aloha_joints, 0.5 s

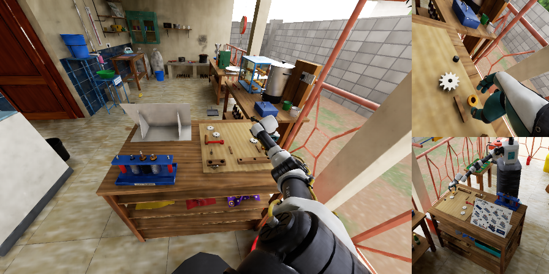R joints 23 60 51 22 -69 64, 341 -804 868, 1 1 -100, 0 -100 -1, 44, tips 15 18 124, 24 76 126, 6 77 126, -10 40 66, -22 39 60. Torso joints 319. Base. Head -40 36. Camera 85 -64 1432, 59 -52 -62, -64 -76 3
[0.398, 1.044, 0.898, 0.385, -1.205, 1.116, 0.46, 0.015, 0.018, 0.124, 0.024, 0.076, 0.126, 0.006, 0.077, 0.126, -0.010, 0.040, 0.066, -0.022, 0.039, 0.060, 0.319, 0.000, 0.000, 0.000, -0.700, 0.620]

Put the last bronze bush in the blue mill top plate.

[0.420, 1.031, 0.869, 0.361, -1.191, 1.109, 0.46, 0.015, 0.017, 0.124, 0.024, 0.076, 0.126, 0.006, 0.077, 0.126, -0.010, 0.040, 0.066, -0.021, 0.039, 0.060, 0.319, 0.000, 0.000, 0.000, -0.700, 0.620]
